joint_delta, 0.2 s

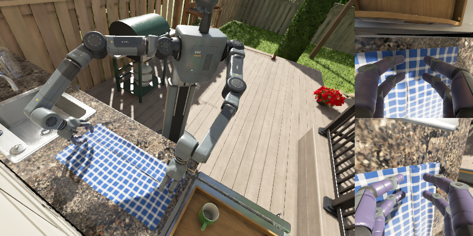R joints 39 95 -77 60 -63 90 4, 293 -709 48, -35 36 -87, -61 61 50, 40, tips 22 -30 176, 22 29 176, -22 29 176, -22 -30 176. L joints 76 -18 -96 29 -96 59 3, 696 -295 47, 23 -23 -95, 67 -67 32, 40, tips 22 30 176, 22 -30 176, -22 -30 176, -22 30 176. Torso joints 772. Camera 1010 -460 864, -66 28 -69, 26 96 14

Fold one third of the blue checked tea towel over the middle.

R505489511480488515497501t500500500i500500500m500500500r500499500 L502507502513495473508501t500500500i500500500m500500500r500500500
